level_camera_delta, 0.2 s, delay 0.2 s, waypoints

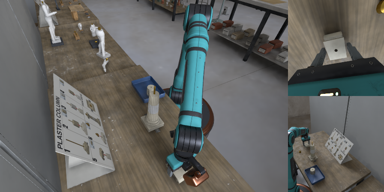R 151 687 299, 0 100 0, 86 0 51, 68. Camera 717, 1 68 73, 100 -2 0

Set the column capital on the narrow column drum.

R500502501500500500500
